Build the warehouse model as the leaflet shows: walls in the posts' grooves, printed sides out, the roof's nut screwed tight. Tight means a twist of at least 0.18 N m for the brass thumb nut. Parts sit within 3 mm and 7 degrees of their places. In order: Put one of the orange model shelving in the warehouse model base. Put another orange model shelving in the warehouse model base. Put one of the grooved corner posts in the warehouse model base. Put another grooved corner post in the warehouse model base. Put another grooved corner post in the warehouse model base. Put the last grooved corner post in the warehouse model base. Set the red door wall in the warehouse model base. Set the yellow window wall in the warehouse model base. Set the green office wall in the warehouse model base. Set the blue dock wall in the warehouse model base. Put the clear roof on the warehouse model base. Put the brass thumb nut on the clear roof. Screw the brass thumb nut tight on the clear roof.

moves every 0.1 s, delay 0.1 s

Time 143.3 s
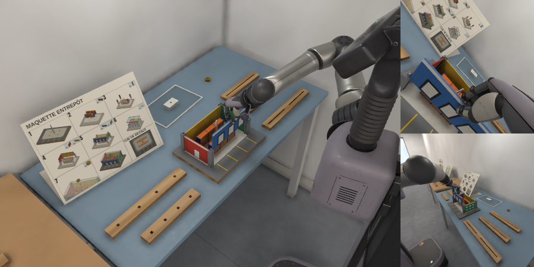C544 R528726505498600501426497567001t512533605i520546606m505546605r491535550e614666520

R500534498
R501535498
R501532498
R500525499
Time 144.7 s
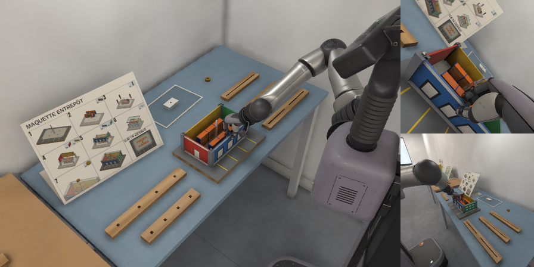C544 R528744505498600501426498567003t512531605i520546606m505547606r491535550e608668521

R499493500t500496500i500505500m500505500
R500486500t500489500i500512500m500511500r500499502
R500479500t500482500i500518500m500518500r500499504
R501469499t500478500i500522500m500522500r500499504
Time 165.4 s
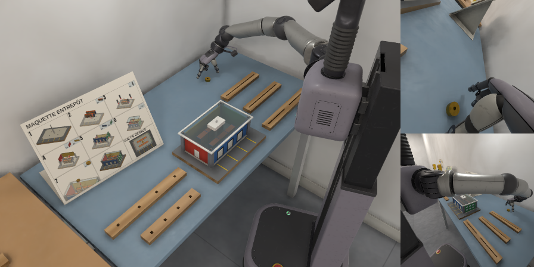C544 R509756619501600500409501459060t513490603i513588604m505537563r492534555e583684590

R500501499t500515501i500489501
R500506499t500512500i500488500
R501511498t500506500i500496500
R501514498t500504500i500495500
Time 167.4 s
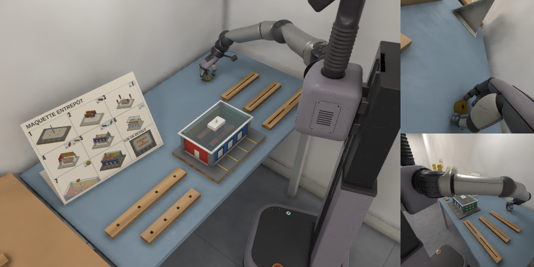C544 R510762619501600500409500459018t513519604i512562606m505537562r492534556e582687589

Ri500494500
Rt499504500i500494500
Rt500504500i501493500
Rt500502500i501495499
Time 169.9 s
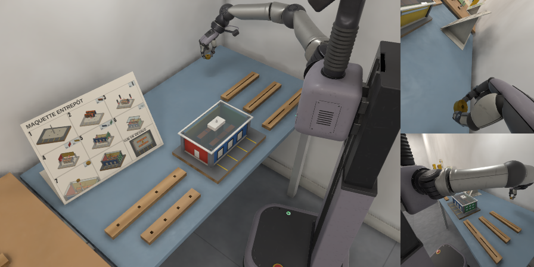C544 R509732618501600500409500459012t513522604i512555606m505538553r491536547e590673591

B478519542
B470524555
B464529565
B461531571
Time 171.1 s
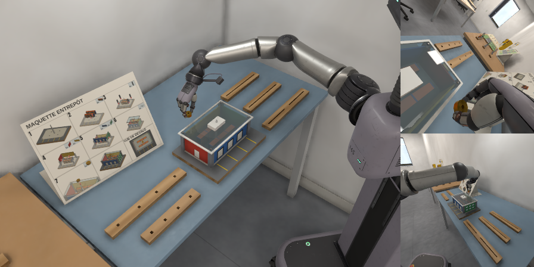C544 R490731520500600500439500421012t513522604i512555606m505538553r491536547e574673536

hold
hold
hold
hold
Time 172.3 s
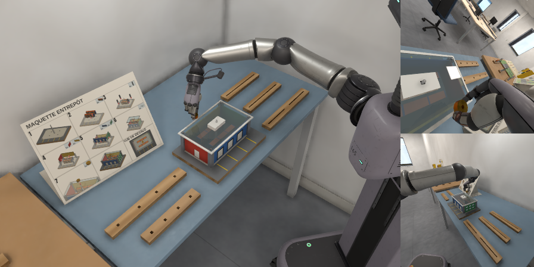C544 R497730518500600500476500403012t513522604i512555606m505538553r491536547e572674532

R520494497500468500500
R521494497500468500500
R521494496500468500500
R521494496501469500500
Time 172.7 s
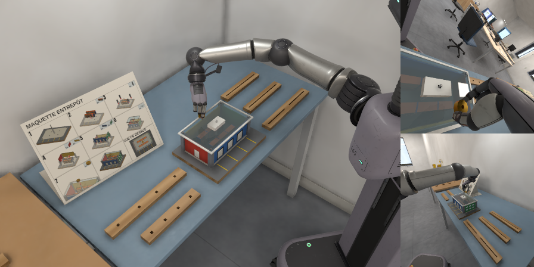C544 R504728518499600500513500401012t513522604i512555606m505538553r491536547e570673530

R521494495501469500500
R521494495501469500500
R520494495500469499500
R520495496500470499500
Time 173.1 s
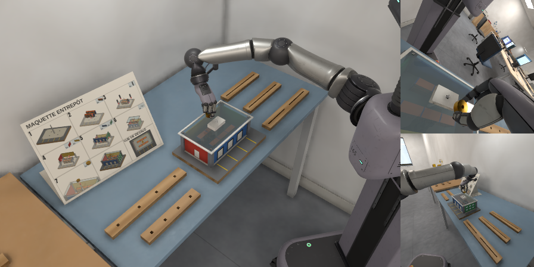C544 R510726516499600500547501412012t513522604i512555606m505538553r491536547e569672529

R518499497500472499500
R515503497500476500500
R510509498500483500500e499505500
R506513498
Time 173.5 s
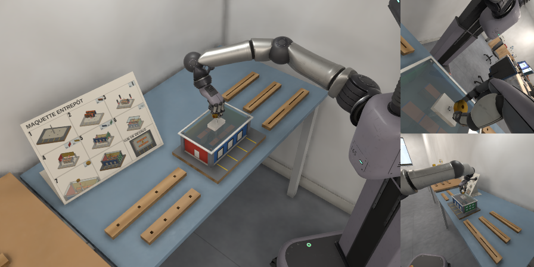C544 R516726516499600500572500430012t513522604i512555606m505538553r491536547e569671529

R503511499500496500500
hold
hold
Rt502509498
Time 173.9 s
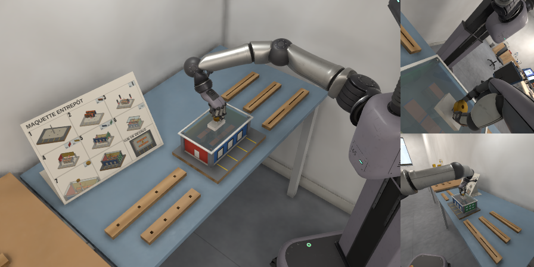C544 R517730515499600500576500435012t513522604i512555606m505538553r491536547e569673529

hold
hold
R501500500
R500501501
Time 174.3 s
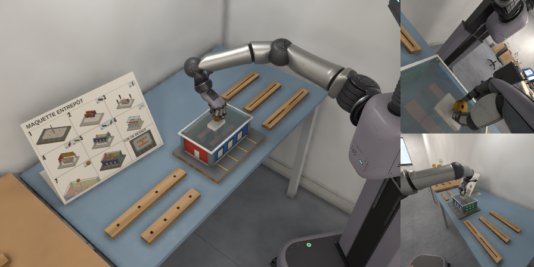C544 R517730515499600500576500435012t514522605i512555606m505538553r491536547e568673529

R500502501
hold
R500501500501500500500
hold
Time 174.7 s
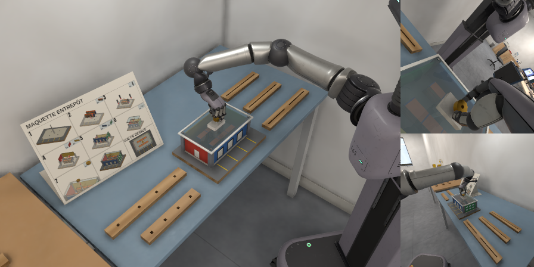C544 R516731516499600500576500435012t514522605i512555606m505538553r491536547e568673528

R501501499
R501502499
R501502499
R501502500
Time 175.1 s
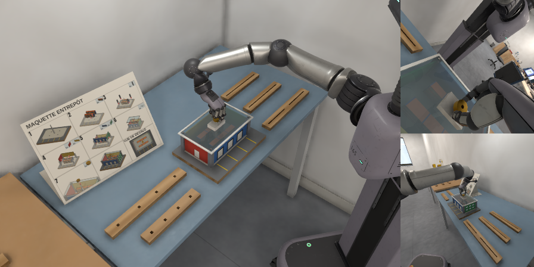C544 R516732516500600501576501435012t514522605i512555606m505538553r491536547e568673528

R501502500
R501502500
R501502499
R500502499
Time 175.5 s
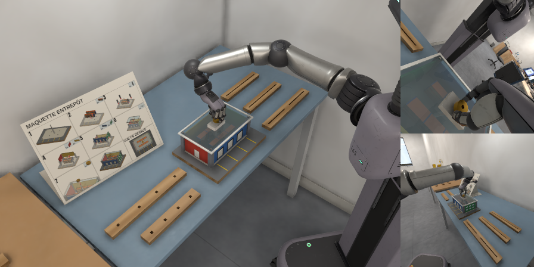C544 R516733516499600500576501435012t514522604i512556606m505538553r491536547e568674528

Rt500509498
hold
hold
R501500500500507500500
R501501500500516500500
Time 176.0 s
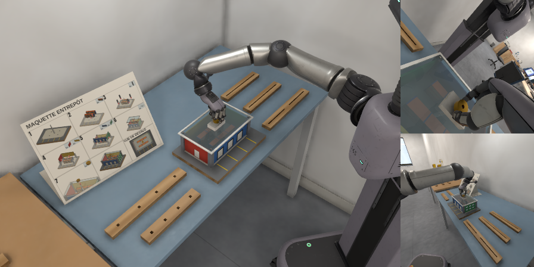C544 R516733516499600500576501435012t514523604i512556606m505538553r491536547e568674528

R501501500500535500500
R501501500500553500500
R501500499500566500500
R501500500500571500500
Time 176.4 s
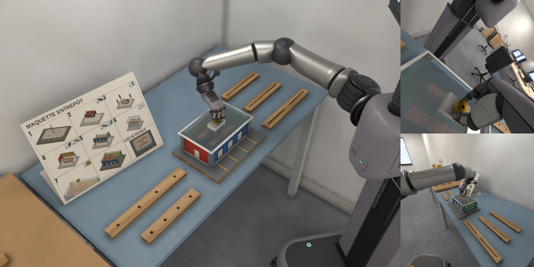C544 R516733516500600501551501414012t513523604i513556606m505538553r491536547e573674533

R501500499499573500500
R500501499499573501500
R500501499499571501500
R500500499499569501500
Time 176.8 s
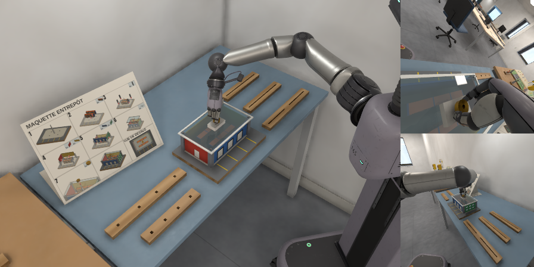C544 R516733516501600502473502404011t512523604i512556606m505538553r491536547e592676545

R500500499499566501500
R500500499499564502500
R500500500499562502500
R500500500500562501500
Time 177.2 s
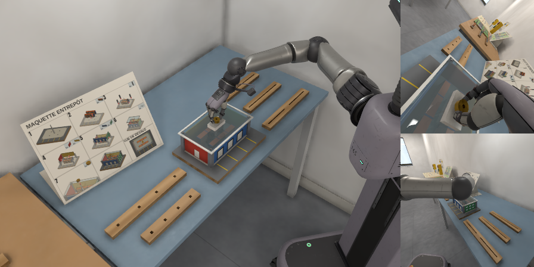C544 R516733515502600501414502449011t512523604i512556606m505538553r491536547e605684550

R500500500500564501500
R500500500501567501500
R500501500501570501500
R500501500501573501500e449475484
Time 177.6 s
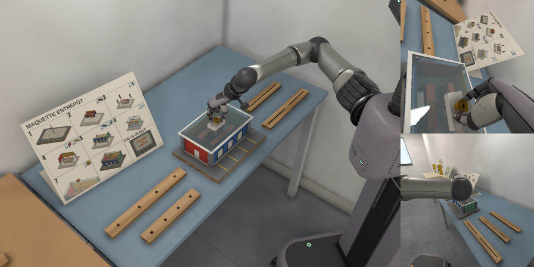C544 R516733515502600499402502518011t513524604i512557606m505538553r491536547e604683549

R500500500501574501500
R500500500501574501500
R500500500502573500500
R501500500502573499500e449489464
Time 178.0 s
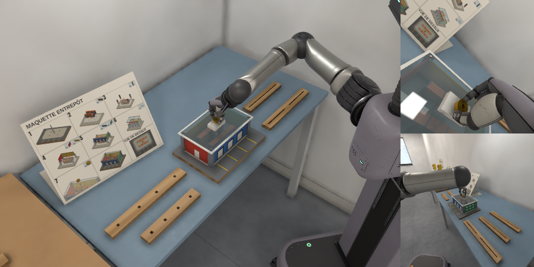C544 R515733516500600498447502585011t513523604i513556606m505538553r491536547e587675543

R501501500501573499500
R502501499501573499500e462491464
R502500499501567499500e469484465
R501499499501547500500
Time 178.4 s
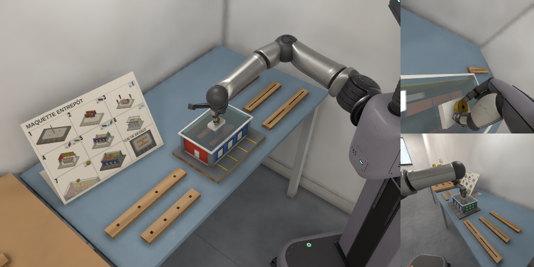C544 R516733516500600498528501596012t513522605i513555606m505538553r491536547e571671531

R500499499501525500500
hold
hold
hold
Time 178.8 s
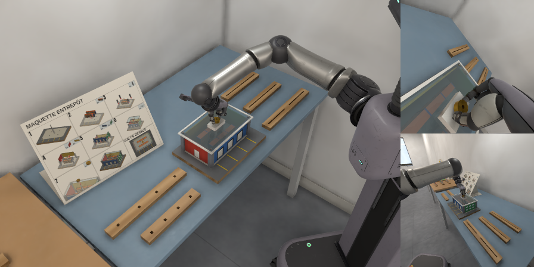C544 R516733516500600500564500577012t513522605i513555606m505538553r491536547e566668525

Rt502509498i501492498
Rt501504499i500496499
R501499499500496500500t500499500i500501500e501493499
R500499499500476501500t500498500i500501500e506482502
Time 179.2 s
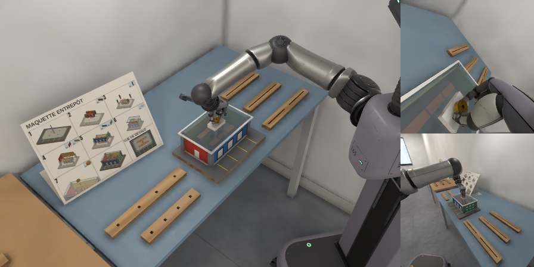C544 R516733516500600500564500577012t513522605i512556606m505538553r491536547e566668525

R501500499500454500500t500497500i500502500
R501500499500437500500t500496500i500503500
R502500499500430500500t500495500i500507500m500499503r500499502
R501499499500428500500i500506500m500500505r500499504e543506539
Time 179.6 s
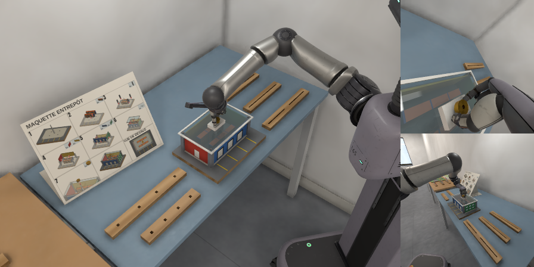C544 R515733516500600500519500598018t513518605i512559606m505538553r491536547e570662527

R501499499500427500500i500503500m500500505r500499504
R501499498500427500500m500500505r500499505
R501499498500427500500m500499504r500499504
R501499497500428500500m500499504r500499504
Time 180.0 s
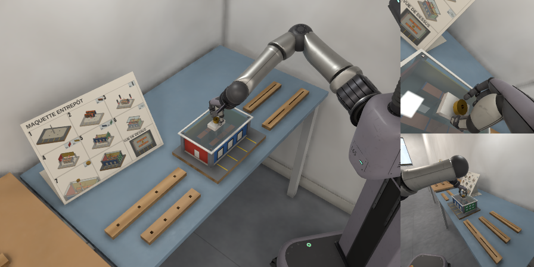C544 R516733516501600499432502573022t513515605i512564606m505537560r492534553e590670544

R501500497500429501500
R501500498500430501500e544556510
R500500500500432502500
R500499501501433502500
